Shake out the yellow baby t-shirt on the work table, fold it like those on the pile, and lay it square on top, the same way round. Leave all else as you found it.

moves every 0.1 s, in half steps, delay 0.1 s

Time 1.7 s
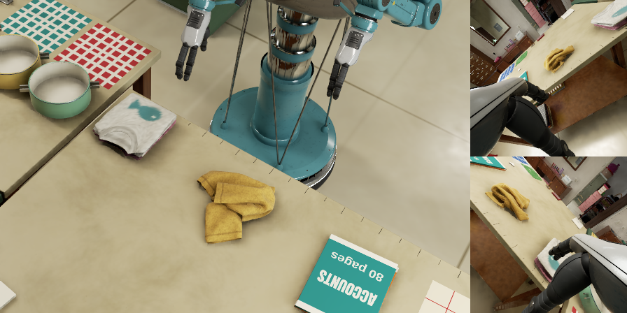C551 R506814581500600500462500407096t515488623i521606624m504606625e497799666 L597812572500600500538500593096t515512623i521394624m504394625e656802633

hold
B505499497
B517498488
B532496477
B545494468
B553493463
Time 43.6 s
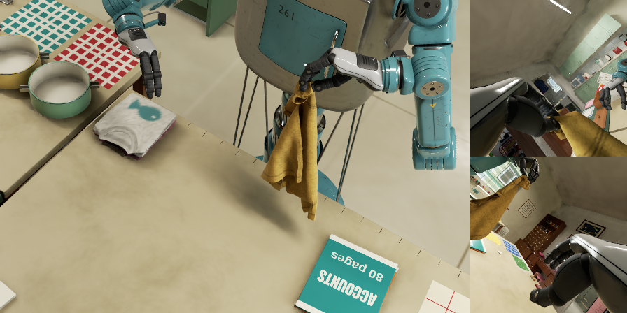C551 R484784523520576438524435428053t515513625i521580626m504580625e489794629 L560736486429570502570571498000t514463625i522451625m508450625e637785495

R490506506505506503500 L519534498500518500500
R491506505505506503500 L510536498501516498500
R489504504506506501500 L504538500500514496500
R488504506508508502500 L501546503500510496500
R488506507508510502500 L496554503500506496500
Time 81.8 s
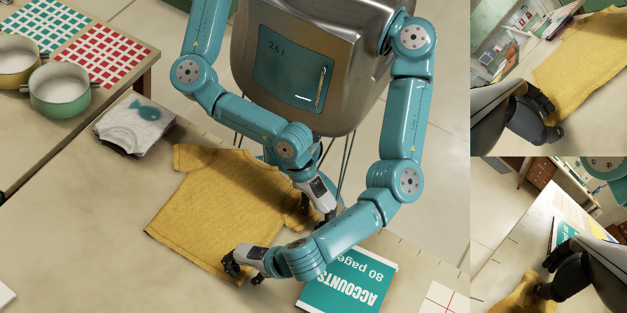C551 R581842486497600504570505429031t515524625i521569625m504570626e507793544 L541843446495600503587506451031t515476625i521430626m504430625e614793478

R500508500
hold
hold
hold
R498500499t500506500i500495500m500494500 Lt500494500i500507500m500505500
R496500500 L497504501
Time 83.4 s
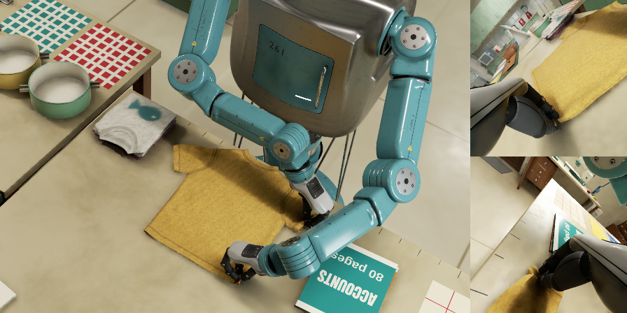C551 R580844487497600504570505429000t515539625i521554626m504551626e506793544 L538844448495600503587506451001t515464625i521450626m504447625e613793478

Rt500506499m500498499 Lm500505500
Rt500507497m500497498 Lt500494498m500502499
Rt501512496i499492498m500495498 Lt501489496i499507497m500503498
Rt501513496i498491497m501495498 Lt501485495i499510496m500504498
R500498500t501516494i498490496m501495497 Lt501482494i499511496m500505498
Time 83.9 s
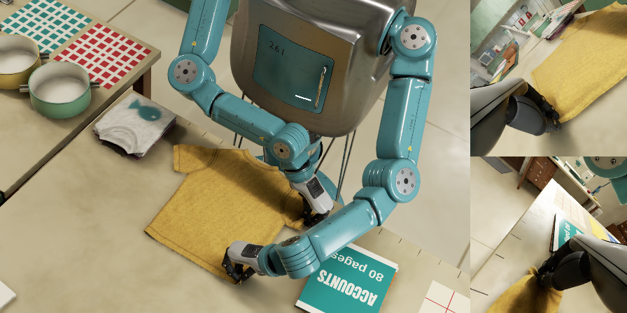C551 R580844487497600504570505429000t515539625i522551626m504549626e506793545 L538844448495600503587506451000t515463625i521450625m504450625e613793478

R497484501500496500500t503526489i498484493m501492495 L500498500t503472489i498517492m500508496
R492468503498490499500t504535483i498477489m501488493 L500492500t504464482i496523488m501510494
R488460506498488499500t505535482e475470488 L497486501t504463482
R488460507500488500500i499477488e471458486 L494484504498500499500
R482464509500488500500e470464492 L491484505
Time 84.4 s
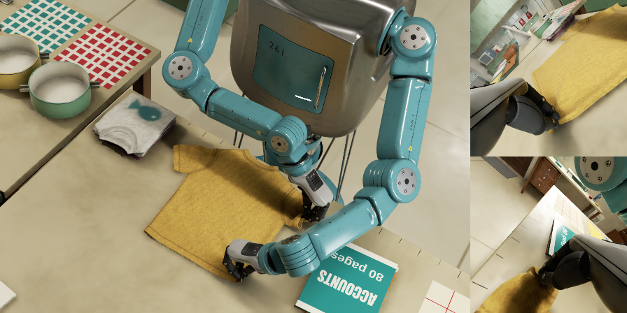C551 R578838487497600503574504433000t515542625i521551626m503548625e502790543 L538842448495600503587505451000t514460625i522451625m505452625e613793478

R480466513500488500500e469478500 L491484505t505467483
R474468516501488498500e466486506 L490486506501500498500
R468470520501488498500e462488510 L490486506
R464474523500488500500e458488513 L488488507
R463478526500488500500e459490516 L488490507
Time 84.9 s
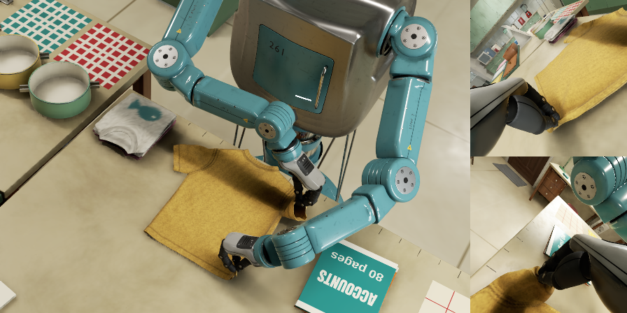C551 R571829492497600502582504442000t515542624i521551626m503548625e494784543 L535838450497600502587504451000t514457624i522453625m505450625e612792477

R458482526501488498500e455492520 L488490507498500499500
R454484526501488498500 L488490507
R454488526500488500500 L485492508
R458490522500490500500 L485494508
R473496514500494500500
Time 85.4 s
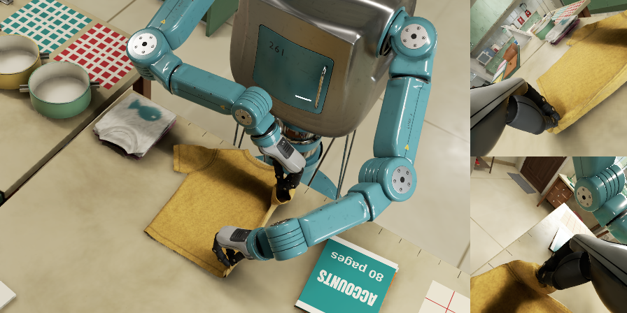C551 R560824499498600501587503451000t515542624i521551626m503548625e482782549 L532836452497600501587503451000t514457624i522453625m505450625e610791477

hold
R500500500
hold
hold
hold
hold
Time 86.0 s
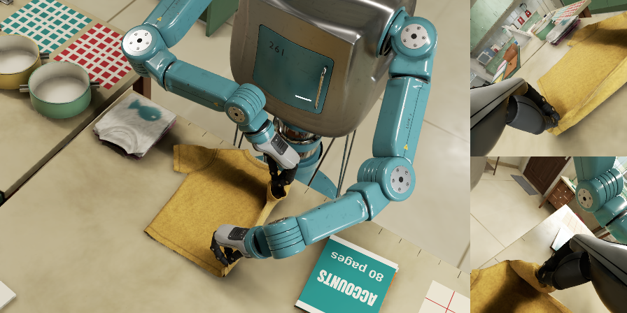C551 R558824500497600501588503453000t515542624i521551626m503548625e479782551 L531836452497600502587503451000t514457624i522453625m505450625e609791477

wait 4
R481502511500494500500 L494500504
R464502520501490498500 L487500509499500497500
R456506526499488497500 L482502509
R459510525498488499500 L483504507
R460514523500488500500 L486506506
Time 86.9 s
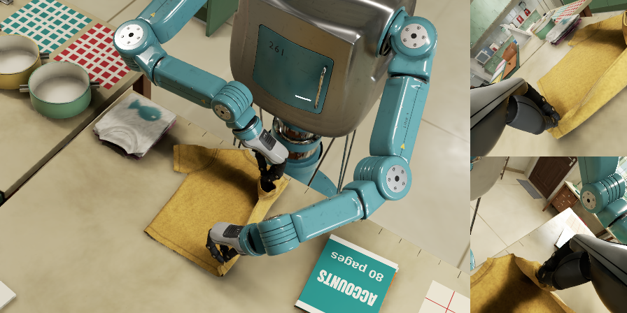C551 R550825504498600500591502459000t515543624i521551626m503548625e474782555 L529836453498600501587502451000t514457624i522453625m505450625e608791478

R462516524501488498500 L486506506
R464520523501488498500t504532483 L488506507
R468524520500488500500 L488508507498500499500
R472530517500488500500 L490510506
R475532515500488500500 L493512505
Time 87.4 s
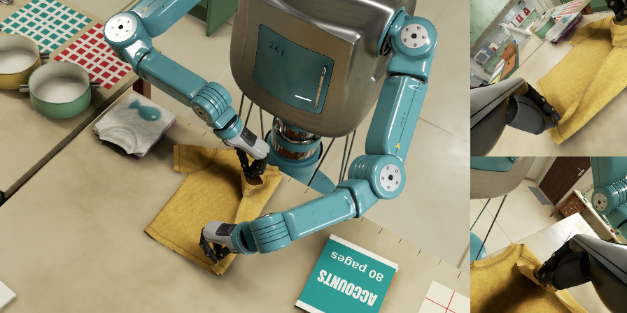C551 R541830509499600500595501469000t515543624i521551626m503548625e467784564 L525838455499600501587501451000t514457624i522453625m505450625e605791479

R479534512501488498500 L494514504
R480536508501488498500 L494514504
R487538505500488500500 L496514503499500497500
R493538505500488500500 L496514503
R496524503
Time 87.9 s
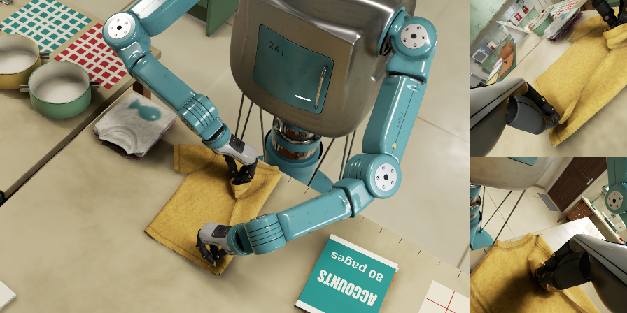C551 R536839512500600500598500479000t515543624i521551626m503548625e466787568 L524841456500600500587501451000t514457624i522453625m505450625e603792480

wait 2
R502500501
hold
R506500496 L500502500
R511500492e506494487
R512500490
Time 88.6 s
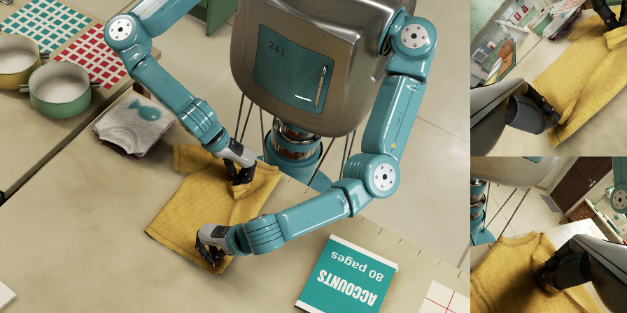C551 R536842512500600500598500482000t515543624i521551626m503548625e467789568 L524842456500600500587500451000t514457624i522453625m505450625e602792480

R511500492 L497500501
hold
R503500499
hold
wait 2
R496500500t504528486i498480491m501491495 L497500501t505473487i497517491m499508495
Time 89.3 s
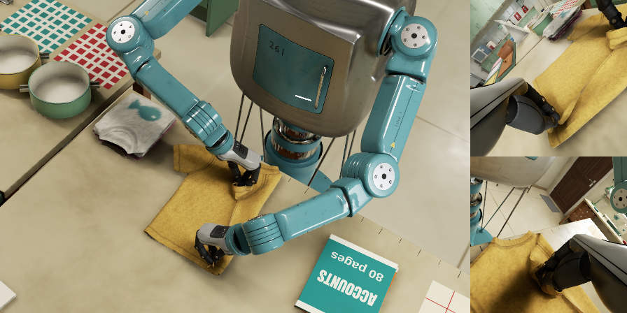C551 R539842510500600500598500482000t515543624i521551626m503548625e469788566 L523842457500600500587500451000t514457624i522453625m505450625e602792480

R491500500t502510494i499495496m501503498 L494498504t503490495i500499500m499497499
R490500502t501489499i500512499m501515500 L491498505t502511500i500485501m499486500
R490500502t500481501i500518500m501519501 L491498505t502520501i500479501m501486500
R492500503t501479501i500518499m501519500 L494500504t501523502i500483501m500483500
R492498503t500488501i500510500m501510500 L494498504t500512501i499489500m500490501
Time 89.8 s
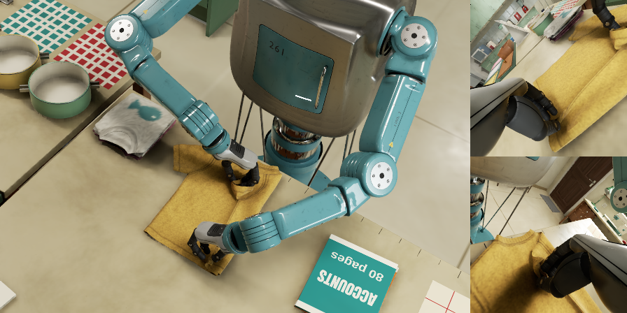C551 R537842511500600500598500482019t515530624i521565625m503564625e468788567 L522842457500600500587500451018t515470624i522437626m504437625e601792481

R490486502t500496500i500503500m501504500 L495486502m500495500
R488472503 L495470502
R480458504500502500500t500501500m500499500 L495458502t500499500m500501500
R475452506500504500500i500499500 L496454503500498500500
R469450505500508500500 L503452504500494500500
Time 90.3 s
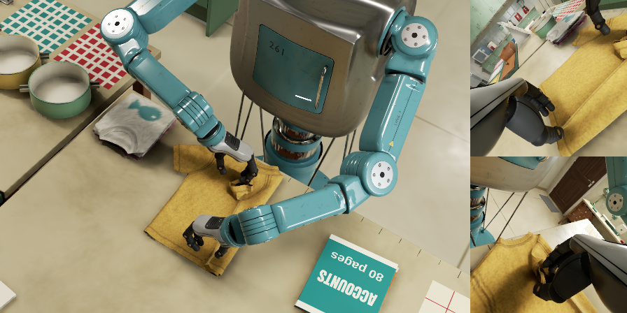C551 R534836511500600500598500481033t515523624i521571625m504571625e465785568 L520836458500600500587500451032t515477625i521430626m504430625e600790480

R464452505500512500500 L509454504500492500500
R460454505500516500500 L517454506502492501500
R454456507502516501500 L522456509502492501500
R451460510502514501500 L531458509500490500500
R451464510500514500500 L535464510501492498500
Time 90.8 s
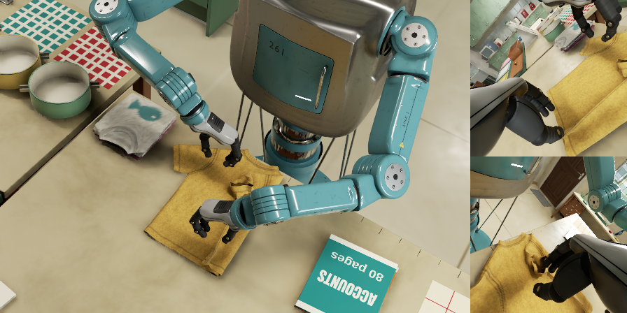C551 R522823513500600500595500469032t515524624i521570625m504570625e458779575 L524823460499600500591500458031t515476625i521430626m504430625e606789477

R461470508500512500500 L531472509503494499500
R472480507500508500500 L522482506502496501500
R486490502 L512492503500498500500
hold
L500500500
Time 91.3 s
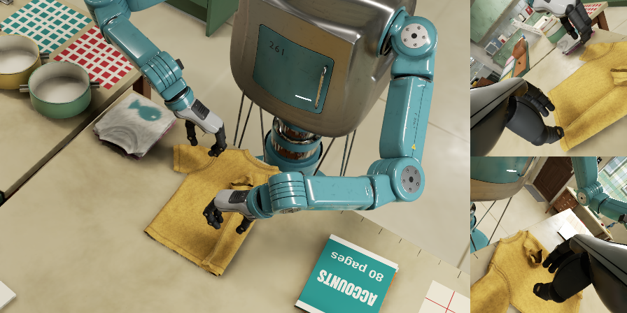C551 R515817515500600499593500462032t515524624i521570625m504570625e454775582 L530818461500600500592501462031t515476625i521430626m504430625e614790476

hold
R504502500t500497500i500503500m500503500
R521502499t500491500i500509500m500509500e504496487
R542504496500498500500t500486500i500514500m500514500e510500474
R560510491500496500500t500487500i500513500m500513500e519508460
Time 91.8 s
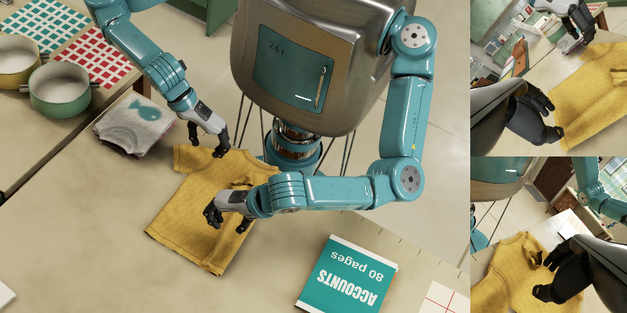C551 R517817514500600500593500462043t515518625i521576625m504576625e454775580 L530817461500600500592500462031t515476625i521430626m504430625e614790476

R568520488500494500500e526516455
R566524488500494500500t500496500
R560528487501494498500
R552532490501494498500
R546536493500494500500
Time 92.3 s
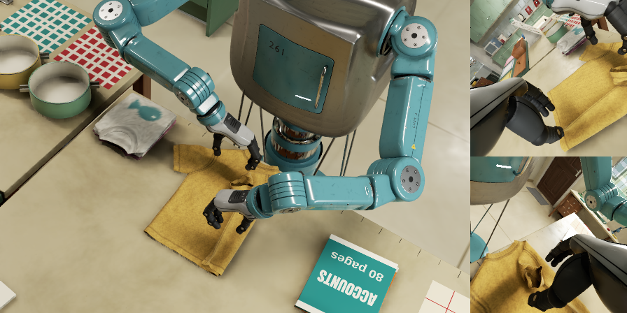C551 R534823511500600500594500467064t515507625i521586625m504586625e461778569 L530817461500600500592500462031t515476625i521430626m504430625e614789476

R533538492
R520540490498496499500
R513548491
R510554494
R504548495
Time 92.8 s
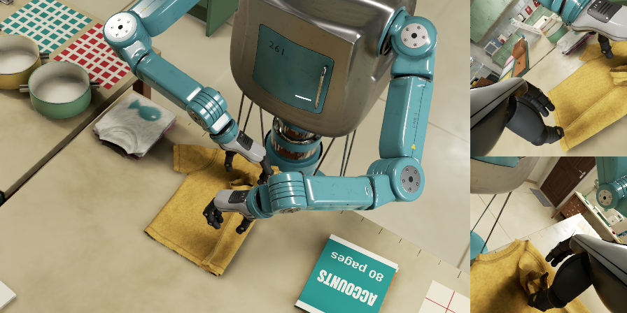C551 R541835509500600500596500470064t515507625i521586625m504586625e467785565 L530817461500600500592500462031t515476625i521430626m504430625e614789476

R502536496
R501520498
hold
hold
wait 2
Rt500503500i500497500m500497500
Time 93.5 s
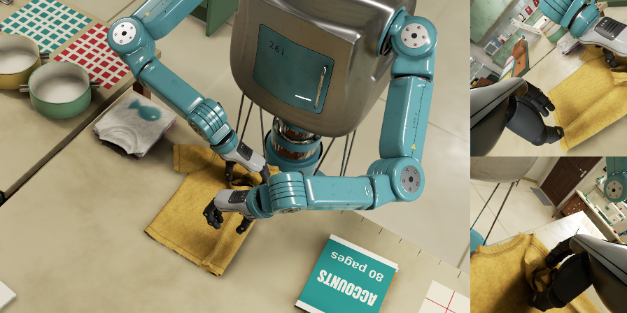C551 R541841509500600500595500470064t515507625i521586625m504586625e469789566 L530817461500600500592500462031t515476625i521430626m504430625e614789476

Rt500505500i500495500m500495500
Rt500505500i500495500m500495500
Rt500504500i500495500m500495500
Rt500504500i500495500m500495500
Rt500504500i500495500m500495500
Rt500504500i500495500m500495500
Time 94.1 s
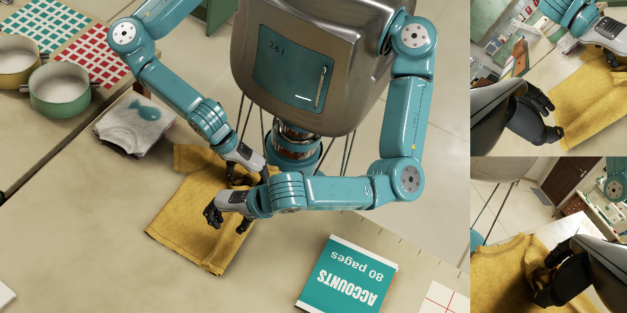C551 R541841509500600500595500470053t515513625i521580625m504580625e469789566 L530818461500600500592500462031t515476625i521430626m504430625e614789476

Rt500504500i500495500m500495500
Rt500504500i500495500m500495500
Rt500504500i500495500m500495500
Rt500505500i500495500m500495500
Rt500505500i500495500m500495500
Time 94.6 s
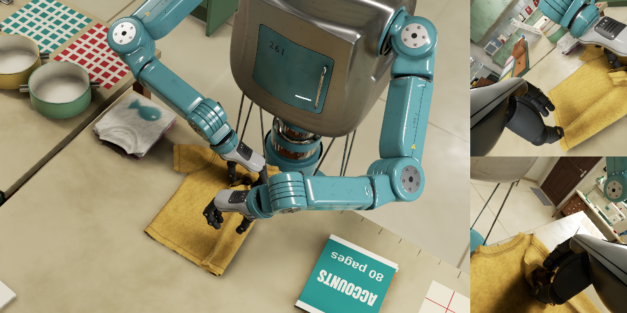C551 R541841509500600500595500470037t515519625i521571625m504571625e469789566 L530817461500600500592500462031t515476625i521430626m504430625e614789476

Rt500505500i500495500m500495500
Rt500505500i500495500m500495500
Rt500505500i500495500m500495500
Rt500505500i500495500m500495500
Rt500505500i500495500m500495500
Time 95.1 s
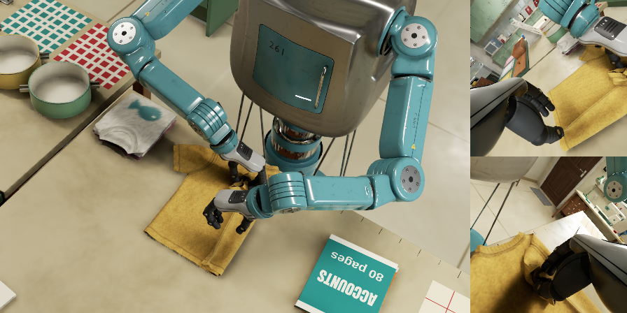C551 R541841509500600500595500470022t516526625i521563625m504563625e469789566 L530817461500600500592500462031t515476625i521430626m504430625e614789476

Rt500505500i500495500m500495500
Rt499506500i500495500m500495500
Rt499506500i500495500m500495500
Rt500506500i500494500m500495500
Rt500506500i500494500m500495500
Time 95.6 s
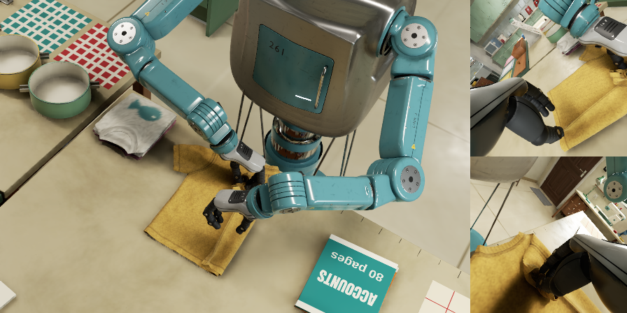C551 R541841509500600500595500470007t515534625i521556626m504556626e469789566 L530817461500600500592500462031t515476625i521430626m504430625e614789476

Rt500506500i500493499m500494500
Rt500507499i500494498m500494499
Rt500509499m500495499
Rt500507498m500498499
Rt501512496i499494498m500497498
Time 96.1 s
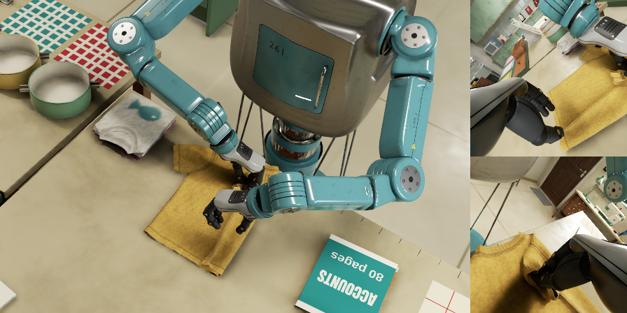C551 R541841509500600500595500470000t515537626i521550625m504550626e469789566 L530817461500600500592500462031t515476625i521430626m504430625e614789476

Rt501513495i499493498m500495497
hold
hold
R496496500498500495500t502514495i499493497m501494497
R490490502497498488500t502521492i499488495m501493496
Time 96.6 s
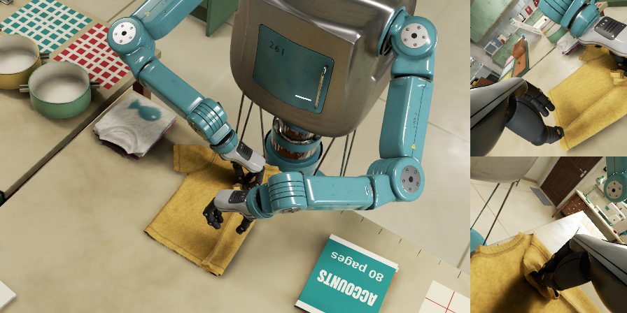C551 R541841509500600500595500470000t515540625i521548625m504550626e469789566 L530817461500600500592500462031t515476625i521430626m504430625e614789476

R487488505494496479500t503522491i499487494m501492496
R483490507492494476500t503523491
R480494508492494476500i497489495
R479498507494494475500
R479504507495496478500
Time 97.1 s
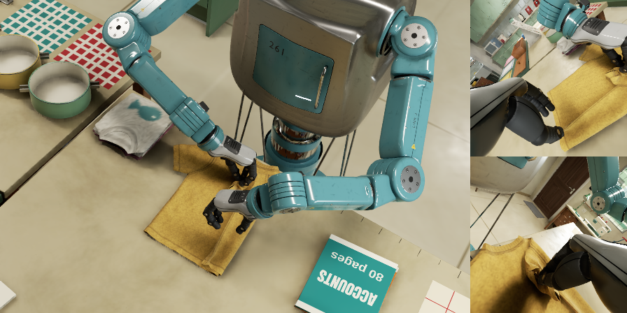C551 R538838510517598495595482474000t514540625i517549625m504550626e466791574 L530817461500600500592500462031t515476625i521430626m504430625e614789476

R479508506494496479500
R481512506494496479500t504523491
R480516508496496480500
R483516507496498485500e502512519
R488512503496498489500
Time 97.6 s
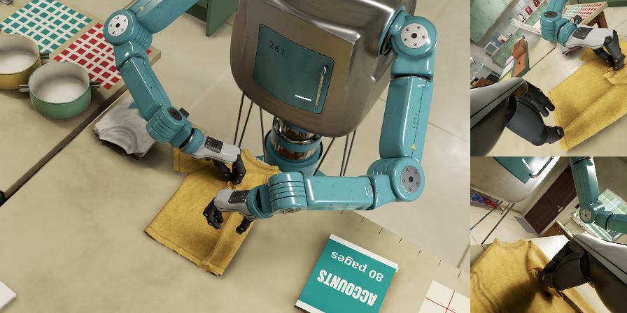C551 R534840512537593492590462479000t513540625i518548625m504550626e466797582 L530818461500600500592500462031t515476625i521430626m504430625e614789476

hold
R498502499501500498500
R500500500
hold
hold
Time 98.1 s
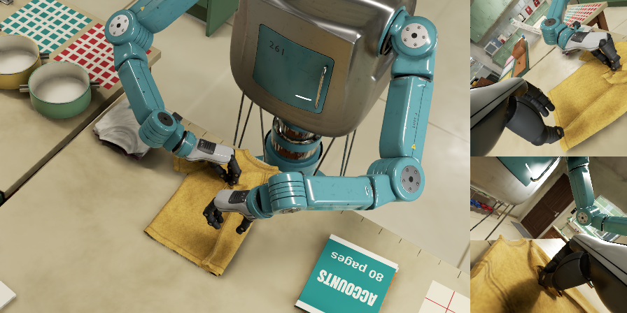C551 R532842512541591491588458480000t513540625i518548625m504550626e466798583 L530818461500600500592500462031t515476625i521430626m504430625e614789476

R495498502t503514494i503494497m501499497
R492496503t502497498i502507500m500511499
R489496504t502485500i502520501m500520501
R488496503t502482500i501520501m500517500
R488496503t501487501i501516501
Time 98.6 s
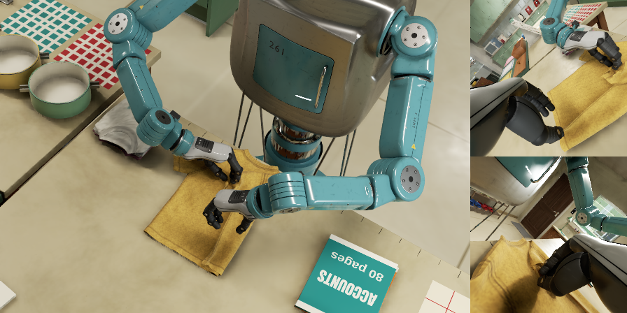C551 R530841513541591491588458480015t515532624i520559625m504564626e465797584 L530817461500600500592500462031t515476625i521430626m504430625e614789476

R487496505t500495500i501507500
R476494508500502504500
R463488511503504508500
R449476509504508511500 L505498503500498500500
R441464502505512513500 L512496508500496500500
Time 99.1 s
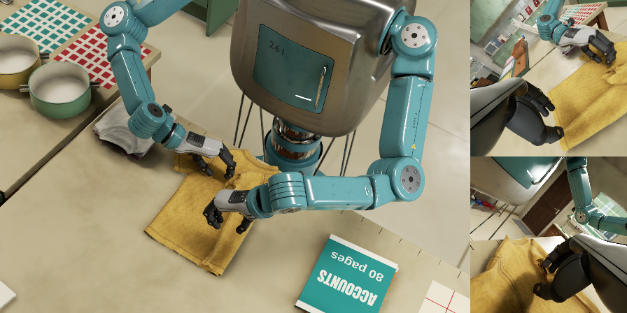C551 R523839514538592491590461478032t515524624i521570626m504570625e462795587 L530817461500600500592500462031t515476625i521430626m504430625e614789476

R437452496506514516500 L522494519500494500500e532504498
R440444491506514516500 L531492528500494500500
R449448482506512516500 L535492537500494500500
R456460472506512516500e485460481 L534492541500494500500
R462478459506512514500 L530492543503492499500
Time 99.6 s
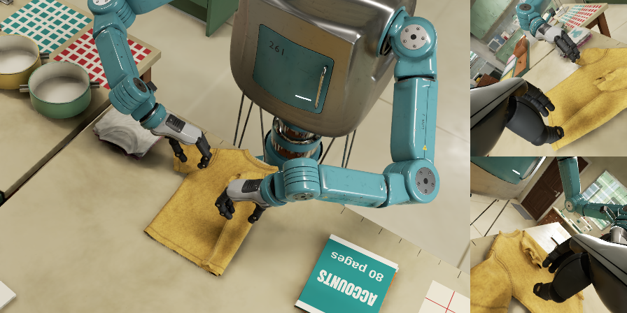C551 R508827512523597491591475466032t515524624i522570626m504570625e455785590 L537816468500600500594500467031t515476625i521430626m504430625e622791476

R466492450506512512500 L526492544503492499500
R470500448505512509500 L520492545500494500500
R467502444505512509500 L518492549500494500500
R464506440505510509500 L515494556502494501500
R463510433504510511500 L510496558502494501500
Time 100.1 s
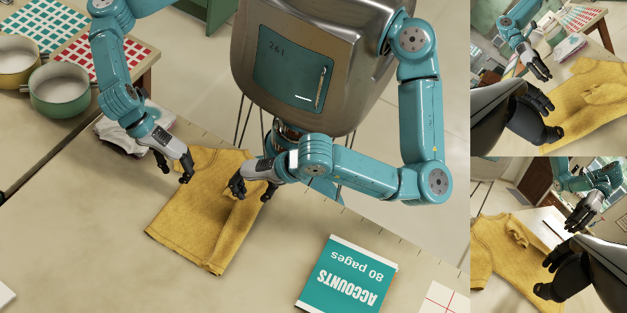C551 R498825498513599494588486455032t515524624i522570626m504570625e456780580 L543814481500600500596500473031t515476625i521430626m504430625e630794478

R465514430504510511500 L506498561501494498500
R466516428503512508500e531484437 L503496562501494498500
R472516442503510508500e529486445 L502498552
R481512457 L501498538500498500500
R491508478500502504500 L501498521500498500500
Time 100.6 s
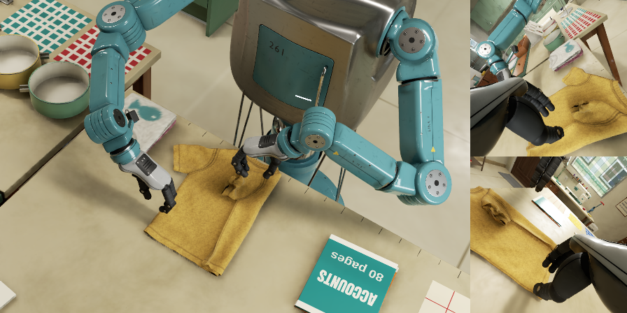C551 R490829482506600498585494447032t515524624i522570626m504570625e464777564 L544813495500600500598500478031t515476625i521430626m504430625e631796480

R497504492499502502500
hold
R500500500
L497502501
R498500499 L483502512500496500500
R497502501 L465504525500490500500
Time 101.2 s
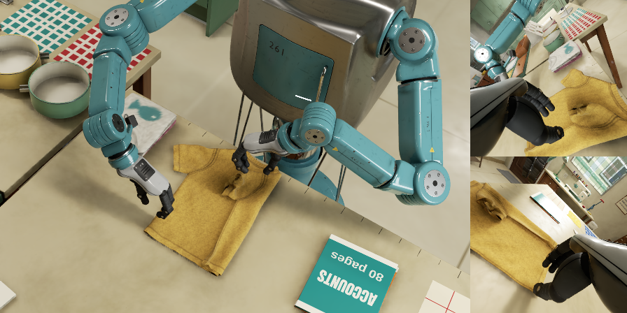C551 R489830480505600497584495446032t515524624i522570626m504570625e466777562 L544813497500600500598500478031t515476625i521430626m504430625e630797480

L452506539500486500500
R500504500 L445510544500484500500
L442512550500484500500
R501502498 L440516551500484500500
R499502497 L439520553499482502500
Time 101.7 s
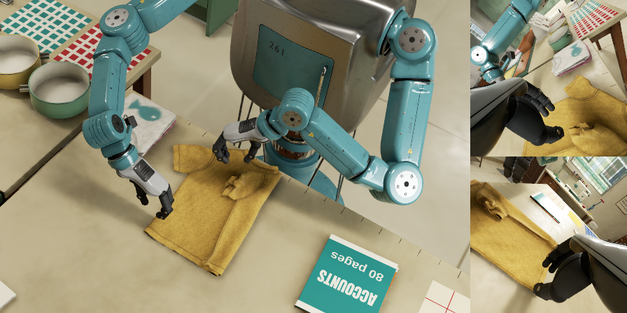C551 R489830480505600497584495447032t515524624i522570626m504570625e466777562 L532815507500600500600500490031t515476625i521430626m504430625e616801483

R497504496 L441522553499482502500
R496504498 L442524552500484500500
R497504501 L441526549501484498500
R497504501 L441530549501484498500
R496506500 L442536550501484498500
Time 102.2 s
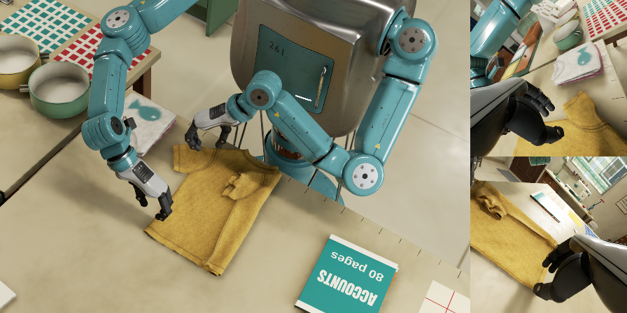C551 R488831479505600497584495447032t515524624i522570626m504570625e467778561 L517820519501600500600499504031t515476625i521430626m504430625e598805493

R496506498 L445540549500484496500e448502544
R498506499 L448538548500484496500e448488528
R498506499 L458530542501488498500e456480512
R498506499 L472524531501492498500e469480505
L486512515500496500500e484488501
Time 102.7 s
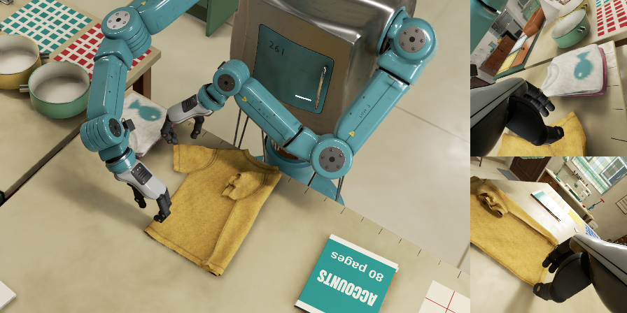C551 R487833479505600497584495446032t515524624i522570626m504570625e467778561 L502830533505600501598495520031t515476625i521430626m504430625e584804502

L496504505
hold
hold
R500506500 L499508497e503496495
R502512501 L497514496e503492490
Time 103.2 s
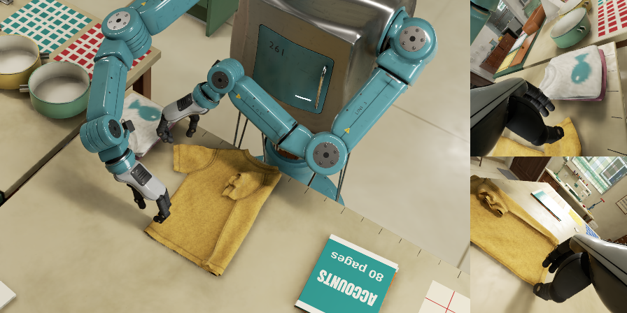C551 R487833479505600497584495446032t515524624i522570626m504570625e467778561 L500832535505600501598495522031t515476625i521430626m504430625e582803502

R502520501 L498522495e503490484
R500526500 L501528494e503486479
R500528500 L502528492e502484479
R500526500 L500528496e501482480
R500526500 L500528496e499484484
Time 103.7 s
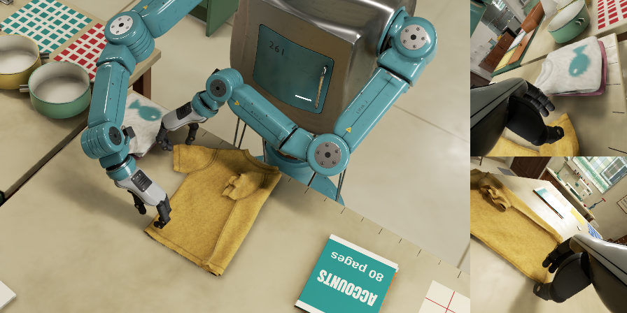C551 R488839479505600497584495447032t515524624i522570626m504570625e469781560 L500838533505600501598495522031t515476625i521430626m504430625e582799498

R500524500 L499528493e502492492
R502520501 L498522495
R502512501 L498514499
R500506500 L499506502
hold
